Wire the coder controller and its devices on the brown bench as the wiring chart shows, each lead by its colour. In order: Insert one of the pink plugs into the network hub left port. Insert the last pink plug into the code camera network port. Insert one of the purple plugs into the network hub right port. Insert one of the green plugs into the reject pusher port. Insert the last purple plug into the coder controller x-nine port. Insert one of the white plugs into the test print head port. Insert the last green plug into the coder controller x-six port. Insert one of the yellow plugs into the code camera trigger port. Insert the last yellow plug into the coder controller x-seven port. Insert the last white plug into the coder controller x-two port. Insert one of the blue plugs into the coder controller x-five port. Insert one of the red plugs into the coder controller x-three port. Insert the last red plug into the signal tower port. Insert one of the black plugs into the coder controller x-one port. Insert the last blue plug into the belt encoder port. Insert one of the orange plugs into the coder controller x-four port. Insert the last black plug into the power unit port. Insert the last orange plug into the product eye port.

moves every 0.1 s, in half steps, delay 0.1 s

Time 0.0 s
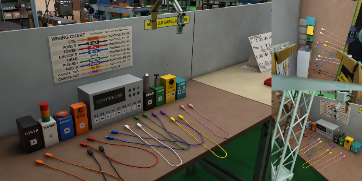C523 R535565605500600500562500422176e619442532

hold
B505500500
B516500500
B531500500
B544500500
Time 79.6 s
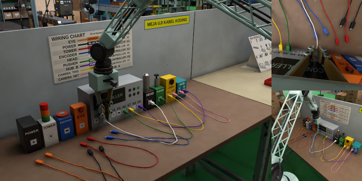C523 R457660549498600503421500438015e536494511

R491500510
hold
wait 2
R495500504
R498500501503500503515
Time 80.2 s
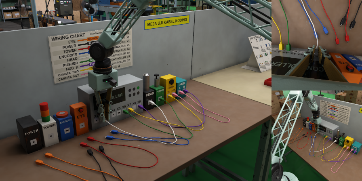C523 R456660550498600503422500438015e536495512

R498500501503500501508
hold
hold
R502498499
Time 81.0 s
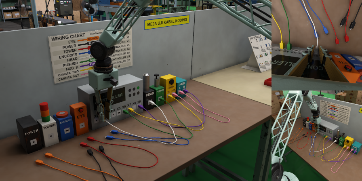C523 R456657550496600504424500435023e537491510

R538472467499464498500
R547490461500464500500
R541508468499466498500
R529514477499466498500
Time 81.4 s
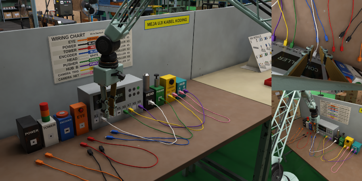C523 R464652543495600504442500419027e543482507

R514516488497464497500
R507512495497466497500
R503508501499480498500
R500506500
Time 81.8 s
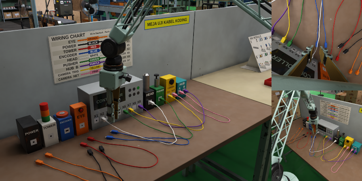C523 R468654540495600502465500406027e543481506

hold
hold
hold
hold
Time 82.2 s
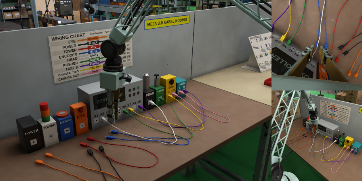C523 R468655540495600502467500406027e543482507

R508504503500500500473
R515508505
R520512507
R521516509
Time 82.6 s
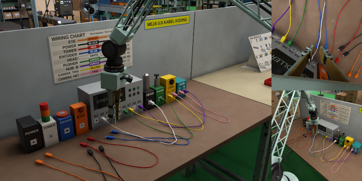C523 R469656541495600502467500406026e543482507

R514534507
R508550503
R503550501499498498500
R502534499500498500527
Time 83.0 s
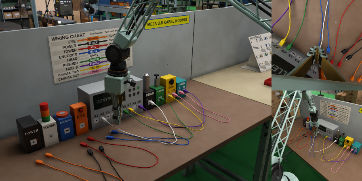C523 R472663542495600502467500406000e542485510

R499516492
R496506484
R494500485
R495500489
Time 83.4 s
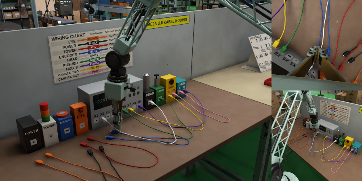C523 R472668540495600502468500405000e540488510

R497508493
R500516496
R500516500
R501510502
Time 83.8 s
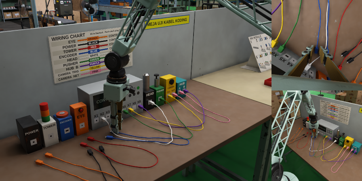C523 R472669539495600502468500405027e538489509

R500504500
hold
hold
R500498500500500500473
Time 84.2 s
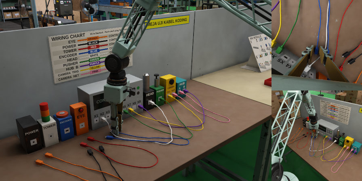C523 R472671539495600502468500405027e538490509

hold
hold
hold
hold
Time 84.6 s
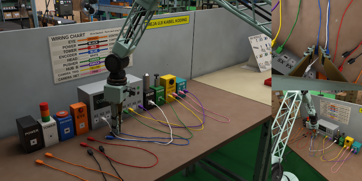C523 R472670539495600502468500405015e538490509

hold
R512490497500502500500
R523476493500506500500
R523448493500516500500
R514428498499526498500
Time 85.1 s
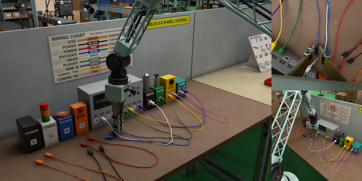C523 R474668538495600502466500406015e540487509

R509420522499532498500
R511432547498534496500
R517460571498536496500
R518486585499536498500
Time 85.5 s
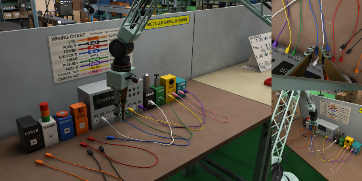C523 R477653542495600503446500416015e548476508

R516512580500534500500
R511528567502532499500
R504534542503526501500
R499536522504518500500
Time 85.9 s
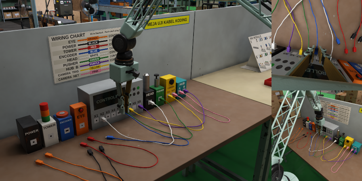C523 R480654558497600502427499432015e550480518

R496526510
R492516508
R494506507
R494502507
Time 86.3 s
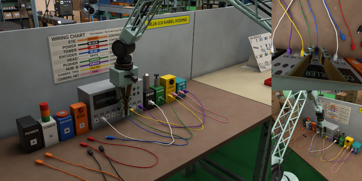C523 R479659562497600504422500438015e547484520

hold
R497500503
R498500501
hold
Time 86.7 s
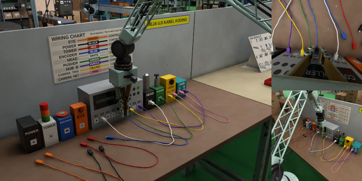C523 R479660563497600504422500438015e547485521

hold
hold
R499500503
R496500506
R494500507
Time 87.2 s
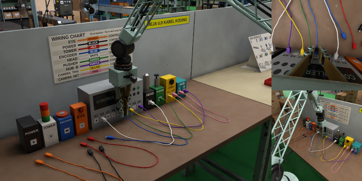C523 R478660563497600504422500438015e547485521

R492500508
R492500508
R493500509
R493500509
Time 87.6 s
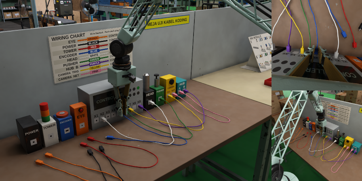C523 R477660564498600504422501438015e547487521

R491500510
R490500513
R486500514
R490500513
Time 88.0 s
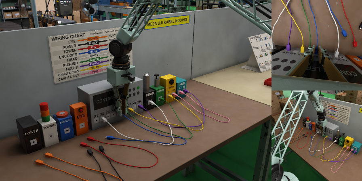C523 R476660566498600503422501438015e546488522

R491500510
hold
hold
R494500507
R499500503502500504514
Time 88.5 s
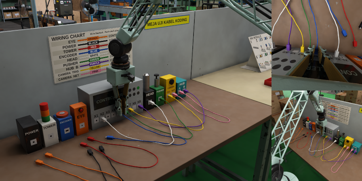C523 R476660566498600503422501438015e546488522

R498500501502500504508
hold
hold
R502498499
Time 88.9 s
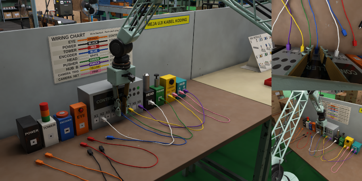C523 R476659566497600504422500438024e547487522

R503480497
R501462491500498500504
R482456468500492500500
R458464446500484500500
